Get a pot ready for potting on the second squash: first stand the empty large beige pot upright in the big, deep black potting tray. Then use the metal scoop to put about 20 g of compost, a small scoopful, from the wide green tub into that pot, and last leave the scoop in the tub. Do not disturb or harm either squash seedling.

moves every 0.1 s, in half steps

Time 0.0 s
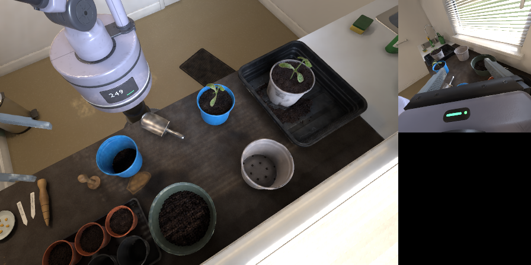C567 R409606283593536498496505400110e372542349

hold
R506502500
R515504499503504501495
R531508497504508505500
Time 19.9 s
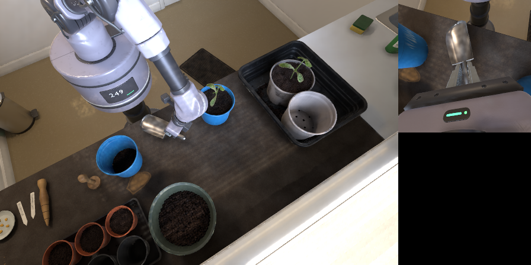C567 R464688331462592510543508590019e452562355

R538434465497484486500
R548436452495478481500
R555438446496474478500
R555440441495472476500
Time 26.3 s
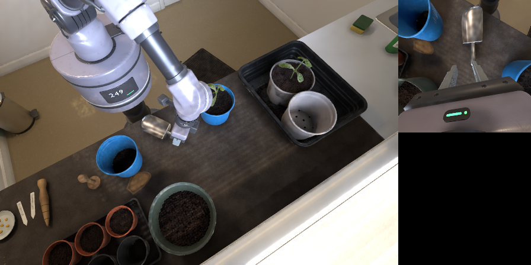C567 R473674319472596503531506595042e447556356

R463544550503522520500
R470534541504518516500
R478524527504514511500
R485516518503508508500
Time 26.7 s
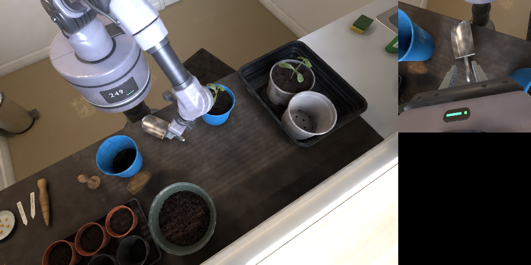C567 R467682328462592510543508590042e451561356

R493508509501504504500
hold
hold
hold
hold
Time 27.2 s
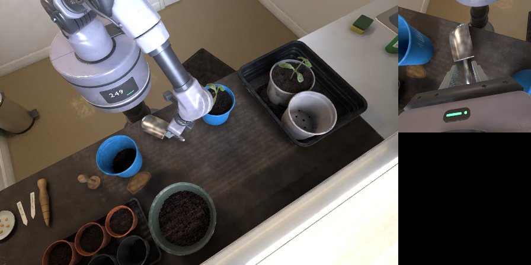C567 R466683330460591511545509589042e451562355

R500506500500500500497
R498514501500500500492
R494528500
R490538502500500500487
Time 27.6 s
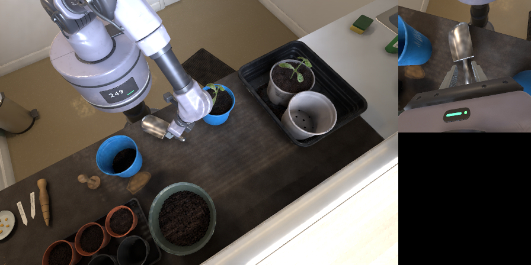C567 R466685330460591511545509589040e452564354

R490542502
R490542502
R492532501
R496520501
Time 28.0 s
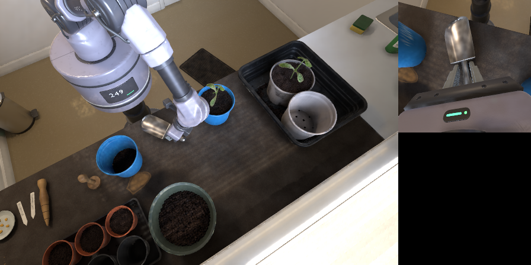C567 R463695330460591511545509589029e454569352

R498508501
hold
R500500500
R500500500500500500471
hold
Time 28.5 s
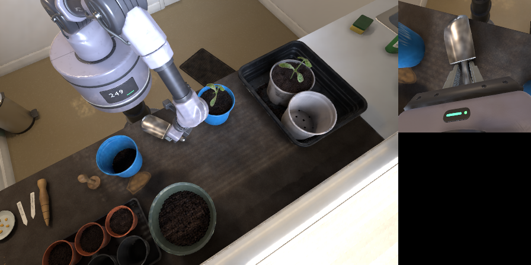C567 R463696330460591511545509589029e454569352

hold
hold
hold
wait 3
R500490500
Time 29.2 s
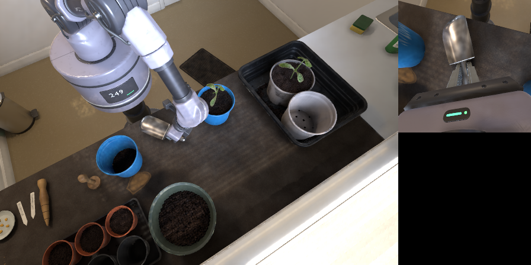C567 R463696330460591511545509589017e454569352

R502478499500498500500
R508462493499496498500
R518448485500494494500
R530438476498488490500
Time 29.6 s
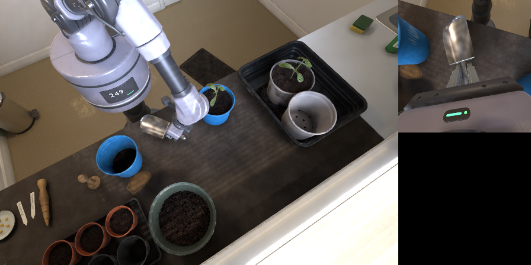C567 R464690329461592510543508590017e452563354

R539432466497484486500
R550432456497478480500
R555436448496474478500
R556438443494474479500
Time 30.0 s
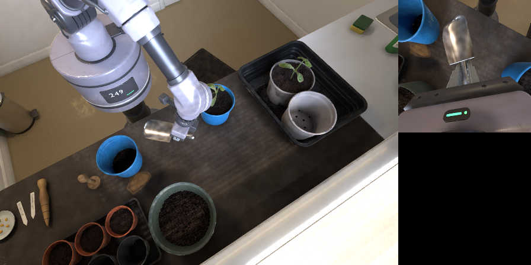C567 R475673319475597502528505596017e447555357

R554438439494472477500
R549438435494472477500
R543438433494472477500
R541440432494472477500
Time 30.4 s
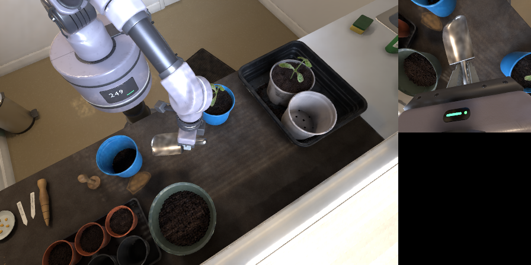C567 R486660305492599494508507599017e442551356

R539442432494472479500
R537446433494472477500
R537452433494472477500
R537458433491472476500
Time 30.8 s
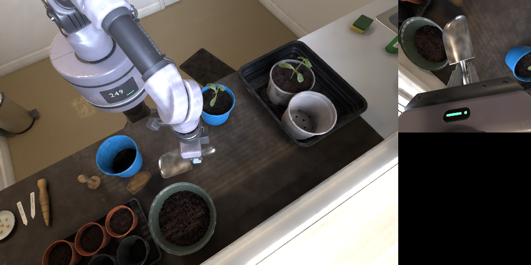C567 R494648290510599490488511599017e438551352

R537466433493474475500
R535476434493474475500
R534482436493474475500
R529486447492478477500
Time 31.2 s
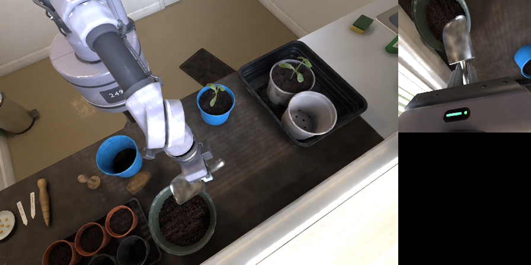C567 R501642276530595489471520594017e435556345

R523490458493484481500
R515492471495490487500
R508496482497494492500
R505500492499496496500
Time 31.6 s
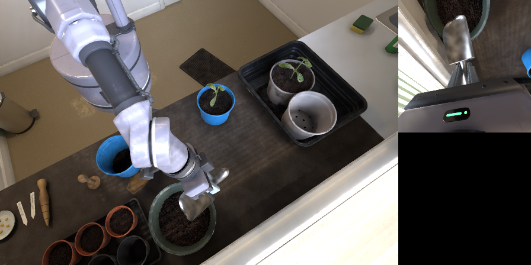C567 R505640269539591489465526590017e434560341

hold
R500500500
hold
hold
hold
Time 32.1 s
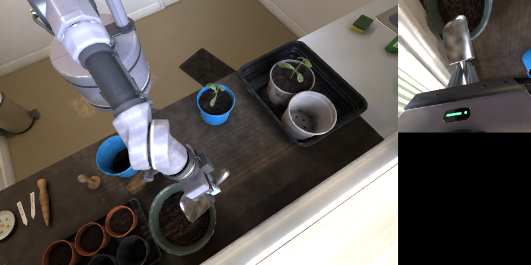C567 R505640269540591489464527589017e434560341

R494512500504498494500
R487524499511496490500
R477540496517494483500
R472552493521492477500
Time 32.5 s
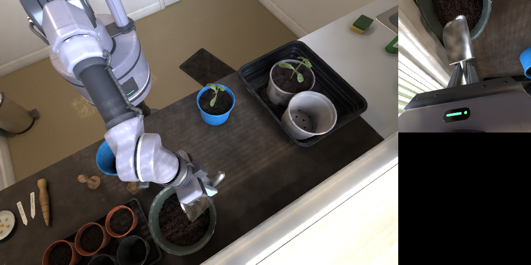C567 R502645269547588497463523590017e432563337

R469556490521492475500
R470554488518492479500
R475548486512494487500
R481544484
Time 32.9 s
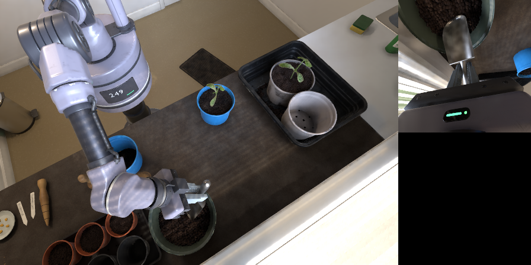C567 R497655267559580510461517591017e426575328

R484540485
R487538488497502503500
R493534492487502511500
R497532499480500520500
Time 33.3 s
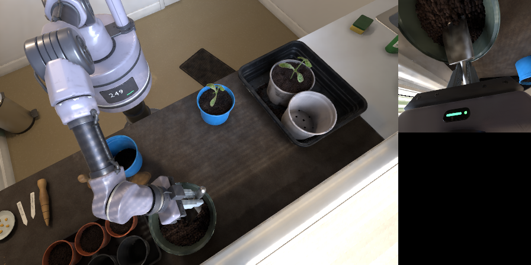C567 R494664264558581509461518590017e426579326

R502528506476500526500
R504524505474500527500
R506522504474500529500
R504518505474502529500
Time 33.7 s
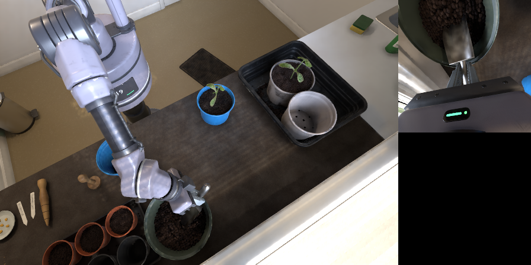C567 R494670265540591492456527586017e432572332

R504510505472502527500
R505502507472500527500
R507494508474498527500
R507486508474498527500
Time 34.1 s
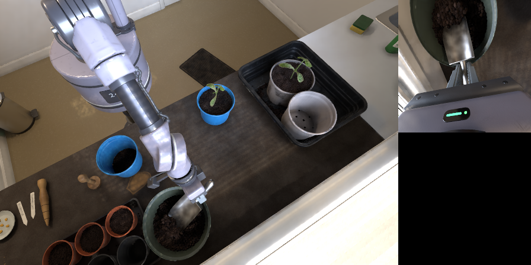C567 R495671266521594473450534579017e440567340

R502480510473496525500
R495478517472490523500
R491482521474484522500
R485486523476480522500
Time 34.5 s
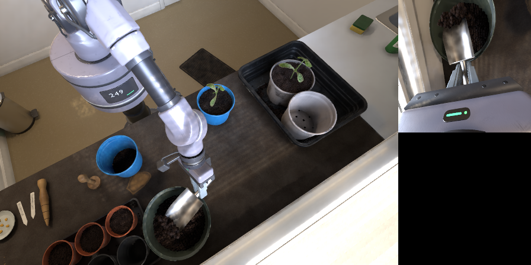C567 R495667269509590456438539568017e444562347

R482488521475480520500
R480486520475480518500
R479482518475478518500
R480482516475480518500
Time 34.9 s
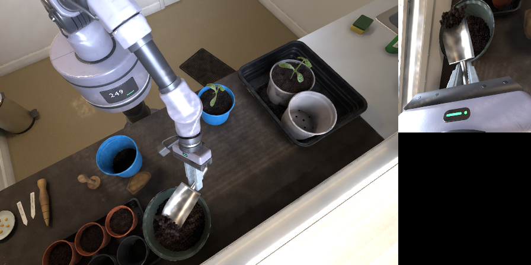C567 R491664274506581442422540549017e444555354

R485484512479484512500
R490488508486490507500
R495494504493494505500
hold
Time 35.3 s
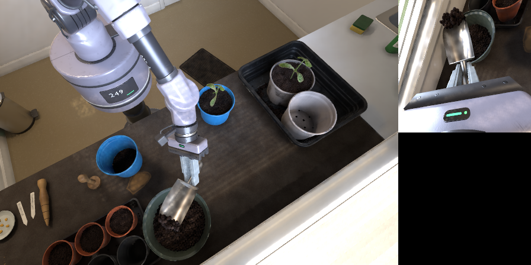C567 R488662276506575434416539537017e444552357

hold
hold
hold
R506498504500498500500
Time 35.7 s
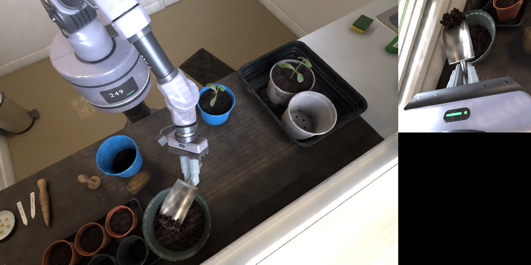C567 R488662276506575434416539537017e444552357

R514498510499494498500
R524496519499488498500
R533494526499482498500
R545492537499474498500
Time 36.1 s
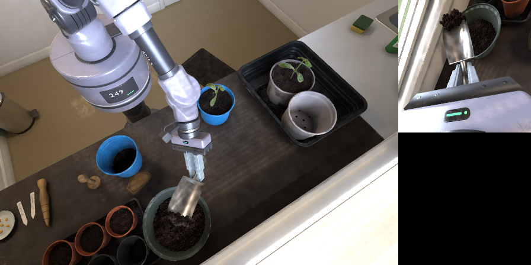C567 R492661279511575434414540531017e444551359

R558492547501468497500
R562492554504466499500
R563490556504464499500
R565490559503464497500
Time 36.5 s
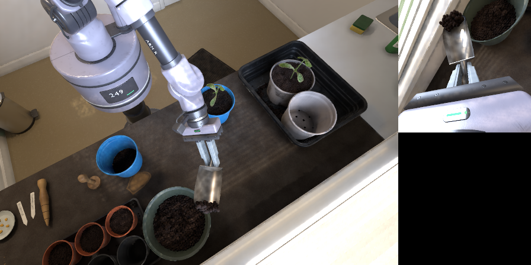C567 R505660289527575440409541510017e445549363

R565490559505464496500
R565488559506462498500
R565486559506462498500
R565486559506464498500
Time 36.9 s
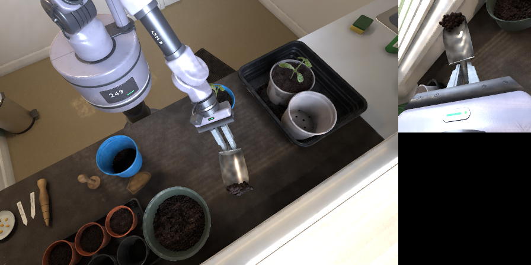C567 R521657303544576453411542484017e446547366

R563486562506464498500
R564484564504462499500
R564484564504462499500
R564482564506464498500
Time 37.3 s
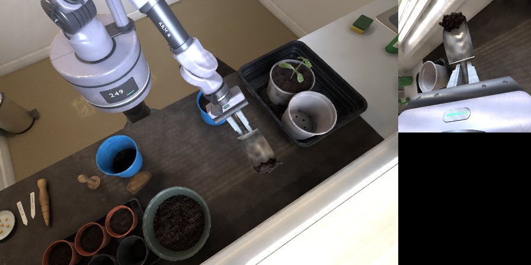C567 R532655315554578467417543464017e447547368

R563482566506464498500
R562482569504462500500
R561482571504462500500
R557482573504464500500
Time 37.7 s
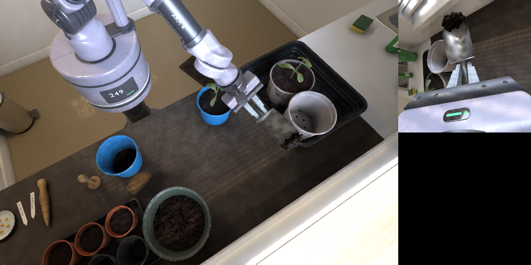C567 R547652331560579488431544442017e451550370

R554482576503464501500
R551484575503464503500
R548486572503466503500
R539488560501472504500
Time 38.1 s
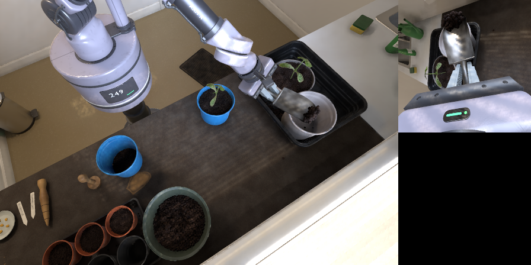C567 R557649346559581503445543429017e456554373

R528490547501478502500
R518492532501486502500
R511496519500492500500
R508498510
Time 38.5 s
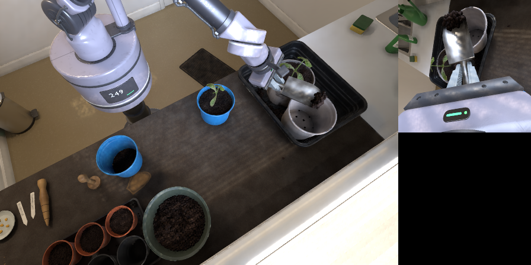C567 R563648355556582512455542421017e459556374

R503498503502498499500
hold
hold
hold
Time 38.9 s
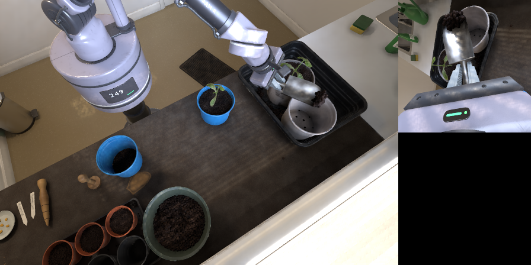C567 R563648355556582513456543421017e459557374

hold
R501496502504502499500
R504494505510504498500
R507490508520508501500
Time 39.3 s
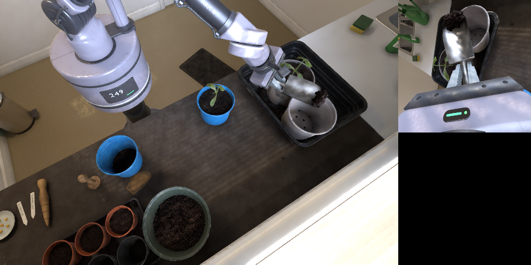C567 R564647356556581515455546424017e459557374

R510486511526512501500
R511484513530514502500
R511482513532514501500
R514482510534514500500
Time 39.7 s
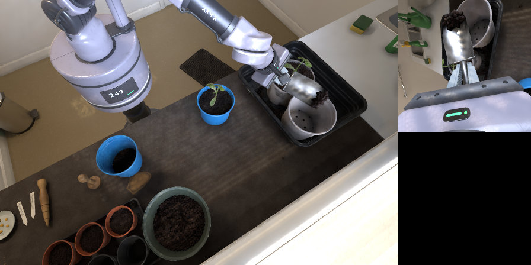C567 R566644359557578527447560440017e460560371

R514482508534514500500
R513480506534514500500
R514480503535514502500
R515480501534514500500
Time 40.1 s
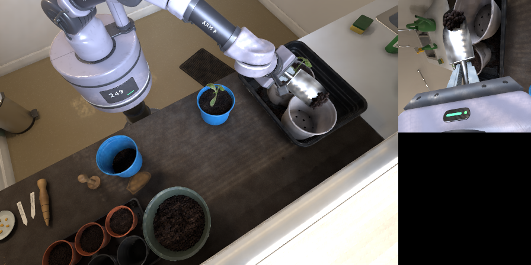C567 R569640360560570539440571463017e461565367

R515482499534514500500
R512480498534514500500
R514482497534514500500
R515482494534514500500
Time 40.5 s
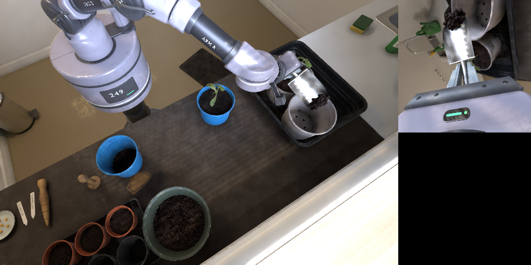C567 R571636360564560548438577486017e462570363

R514484493534514500500
R512484491534516500500
R513482489534516500500
R512486487534514500500
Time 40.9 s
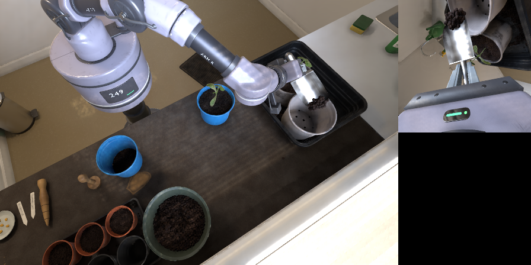C567 R575632358570546555437576516017e463576360

R513488484534514500500
R512488485535514502500
R512488485532514501500
R511490483532516501500
